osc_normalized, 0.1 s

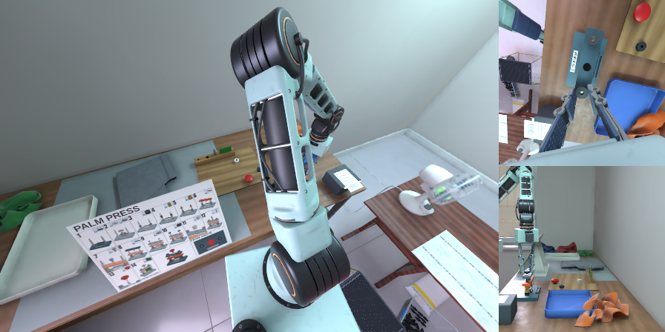R 398 -225 150, 0 1 -100, 79 62 0, 28. Base. Camera -6 119 736, 62 -13 -78, -21 -98 0

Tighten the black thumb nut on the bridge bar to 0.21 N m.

[0.000, 0.000, 0.000, -0.002, 0.003, -0.005, 0.36, 0.000, 0.000, 0.000]
